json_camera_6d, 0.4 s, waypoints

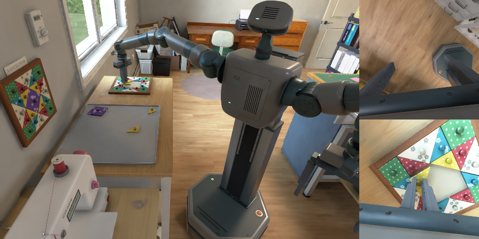R -413 -289 1629, -4 83 56, 62 -42 66, 14. L 373 223 551, -5 83 56, -70 -42 57, 128. Base. Camera 1594, 5 -83 -56
{"right": {"position": [-0.413, -0.289, 1.629], "rotation": [-0.783, -0.369, 0.501, 0.621, -0.417, 0.664], "gripper": 0.014}, "left": {"position": [0.373, 0.223, 0.551], "rotation": [-0.709, 0.369, -0.602, -0.704, -0.425, 0.569], "gripper": 0.128}, "base": [0.000, 0.000, 0.000]}

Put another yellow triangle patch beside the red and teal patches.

{"right": {"position": [-0.413, -0.290, 1.632], "rotation": [-0.789, -0.368, 0.492, 0.613, -0.425, 0.666], "gripper": 0.007}, "left": {"position": [0.374, 0.224, 0.551], "rotation": [-0.709, 0.368, -0.602, -0.704, -0.425, 0.569], "gripper": 0.128}, "base": [0.000, 0.000, 0.000]}
